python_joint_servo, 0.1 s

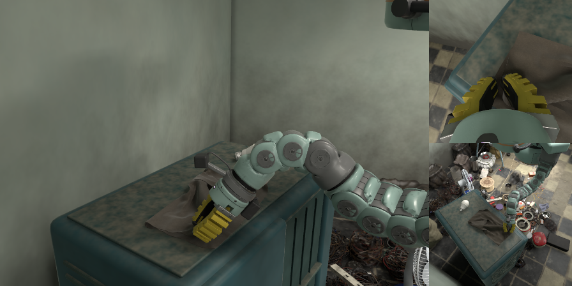R joints 48 14 12 22 40 -32 161, 593 -389 28, 59 -25 -77, -39 -92 0, 10. Torso joints 605. Camera 867 180 427, -44 -83 -34, -88 47 0
arm.servo_j([0.835, 0.252, 0.214, 0.388, 0.700, -0.554, 2.817])
arm.gripper.move(0.010)
torso.move(0.605)

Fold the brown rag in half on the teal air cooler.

arm.servo_j([0.836, 0.251, 0.214, 0.389, 0.700, -0.554, 2.818])
arm.gripper.move(0.015)
